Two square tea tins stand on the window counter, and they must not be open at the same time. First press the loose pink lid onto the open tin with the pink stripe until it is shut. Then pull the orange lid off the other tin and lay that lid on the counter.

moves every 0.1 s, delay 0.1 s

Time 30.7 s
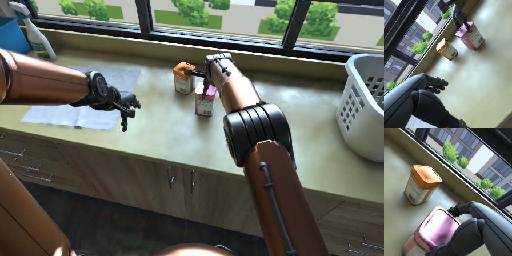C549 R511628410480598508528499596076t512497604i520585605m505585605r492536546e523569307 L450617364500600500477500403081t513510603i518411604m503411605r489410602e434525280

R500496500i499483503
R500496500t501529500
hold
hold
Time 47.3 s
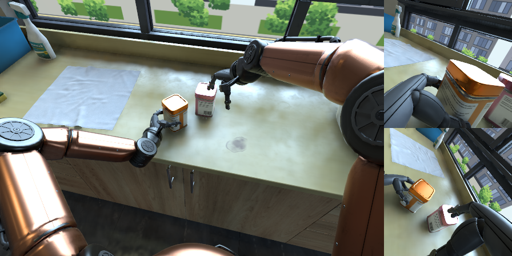C549 R518608377493600499455498589081t512490603i520590604m505589605r492534555e552537286 L478644389573534559563500422068t513501605i520420605m505420605r492464547e405587314

R492499503500499500500
R486500505500498499500
R480501508500497499500
R476501510500496500500 Lt501476500r500499500
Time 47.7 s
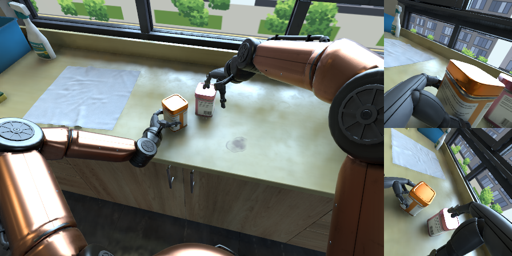C549 R512608379493600498453498588081t512490603i520590604m505589605r492534555e549539289 L478644389573534559563500422068t513501605i520420605m505420605r492464547e405587314

R473502510500496500500
R473503510500496499500
R474504510501496499500
R475504509501495499500
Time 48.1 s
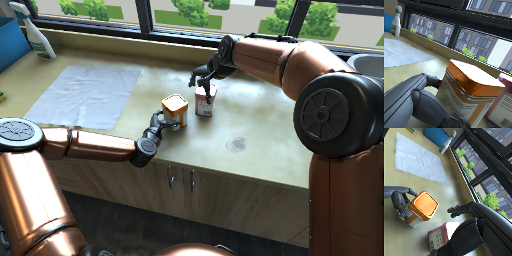C549 R501609384494600498447499585081t512490603i520590604m505589605r492534555e542545295 L478644389573534559563500422068t512501605i520420605m505420605r492463547e405587314

R476505508500495500500
R477506508500496500500
R478507508501496499500
R479509508501496499500
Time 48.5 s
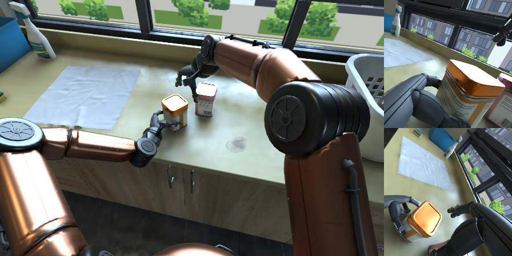C549 R490612388496600498441499581081t512490603i520590604m505589605r492534555e535552300 L478644389573534559563500422068t512501605i520420605m505420605r492463547e405587314

R481512508500497500500
R483515507500498500500
R486516505501498500500
R491512503
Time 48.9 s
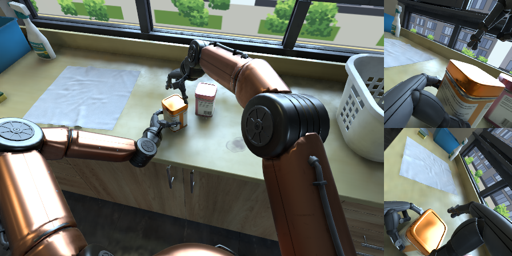C549 R483619391496600498438499578081t512490603i520590604m505589605r492534555e530560304 L478644389573534559563500422068t512501605i520420605m505420605r492463547e405587314

R495507502
hold
hold
hold
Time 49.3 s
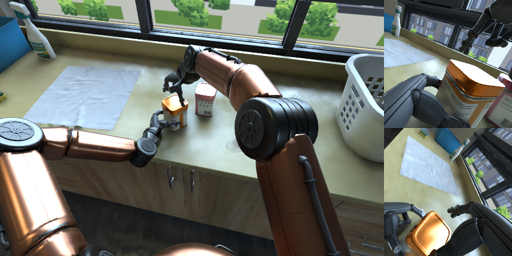C549 R482621392496600499438499578081t512490603i520590604m505589605r492534555e529562305 L478644389573534559563500422068t512501605i520420605m505420605r492463547e405587314

R500502500
R500504500
R500506500
R500508500
R500510500
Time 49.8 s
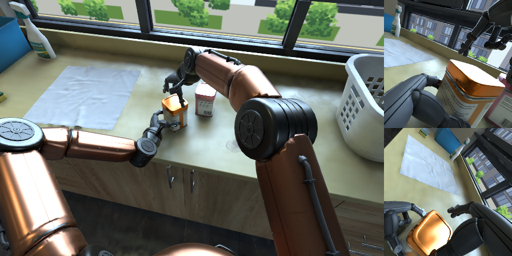C549 R481623392496600499438499578081t512490603i520590604m505589605r492534555e529563305 L478644389573534559563500422068t512501605i520420605m505420605r492463547e405587314

R500510499
R500509499
R500508500
R500507500 Lt503476500m499511500
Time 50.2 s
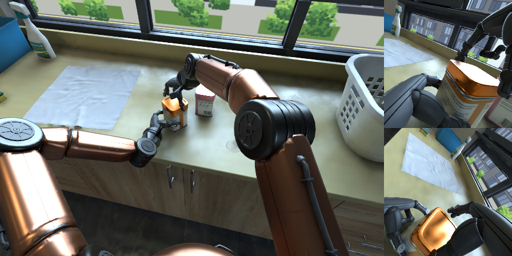C549 R481627392496600499438499578081t512490603i520590604m505589605r492534555e529564306 L478644389573534559563500422068t512501605i520420605m505420605r492463547e405587314

R500504500
R501502499
hold
R500499500
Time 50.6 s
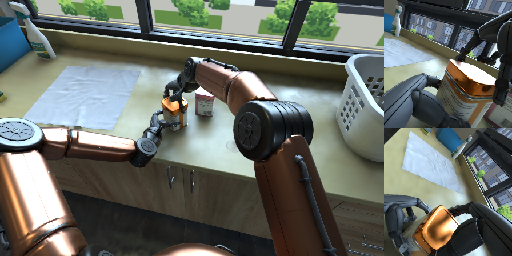C549 R481629392496600499438499578081t512490603i520590604m505589605r492534555e529565306 L478644389573534559563500422068t513501605i520420605m504420605r492463547e405587314

hold
hold
Rt500509501i500495501m500495500 Lt502472498i500514500m500514499
Rt500510501 Lt502464496i499518500m500517498
Rt500505501i500494501m500495500 Lt502463495i499519500m500518498
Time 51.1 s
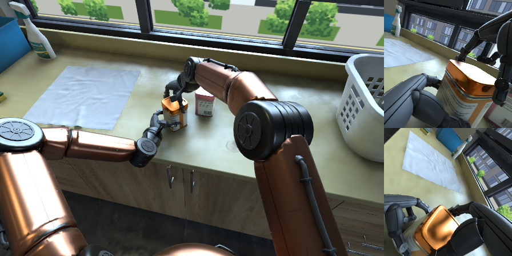C549 R481629392496600499438499578081t512492604i520587605m505587605r492534555e529565306 L478644389573534559563500422068t513500605i520420605m504420605r492463547e405587314

Rt500501501i500499501m501500500 Li499520500
Rt500515502i500491502m500493501r500500499
Rt501532501i499486503m500487501r500500498
Rt502542497i499479502m500481499
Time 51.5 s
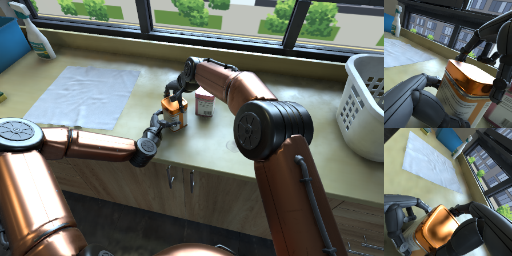C549 R481629392496600499438499578077t513496604i520586605m505585606r492534554e529565306 L478644389573534559563500422067t513500605i519420605m504420605r492463547e405587314

Rr500500498
Rr500500498
Rr500500498
Rt501539497m499481499r500500498
hold
R500499500r500500498
R500498500
R500497500 L500500499
R500496500r500501498 Lt500464495m501519498
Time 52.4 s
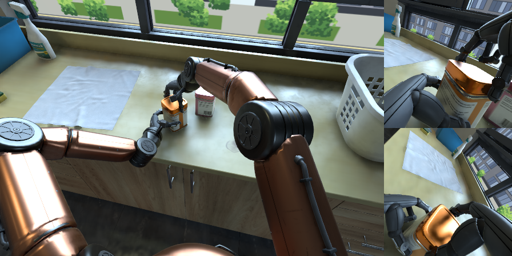C549 R481629392496600498438499578076t513496604i520585605m505585605r492534550e529565306 L478644389573534559563500422067t513500605i519420605m504420605r492463547e405587314

R500495500
R500494500
R500493500 L500501499
R500493500r500501499
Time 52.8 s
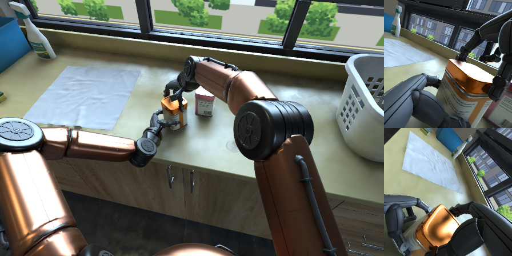C549 R481628392496600498438499578076t513496604i520585605m505585605r492535548e529564306 L478644389573534559563500422067t514500605i520420605m506420605r492463547e405587314

R500493500
R500497499 L500501500t501462495
R501497499
R501497499
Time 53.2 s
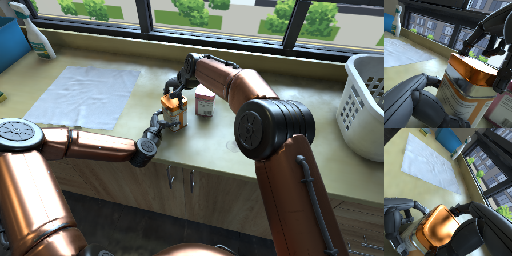C549 R481626392496600499438498578076t513496604i520585605m505585605r492536547e529563306 L478645389573534559563500422067t513500605i520420605m505420605r492463547e405588314

R500497500
hold
R500499500
hold
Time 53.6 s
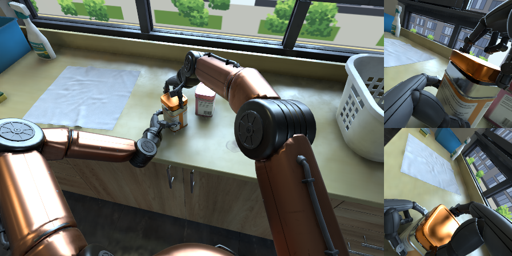C549 R481625392496600499438498578076t512496604i520585605m505585605r492536547e529563306 L478645389573534559563500422067t513500605i520420605m506420605r492463547e405588314

hold
hold
R500497499t501533499i499482503m500484500
R500494499t501529500i499484503m500486500
R501489500t501527500i499486502m500487500
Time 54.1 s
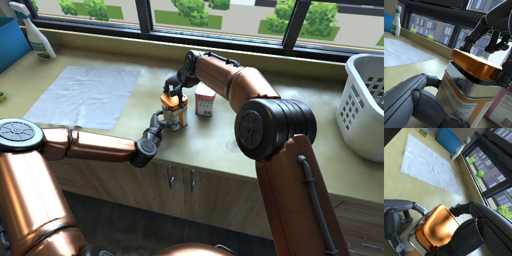C549 R481623392496600499438498578077t512496604i520586605m505585605r492536547e529563305 L478645389573534559563500422067t513500605i520420605m506420605r492463547e405588314

R502486499t501525500
R506489498500502499500t500523501i499487502m500488500
R510495496500505499500t500522501
R517499492500508500500t500521501m500488500
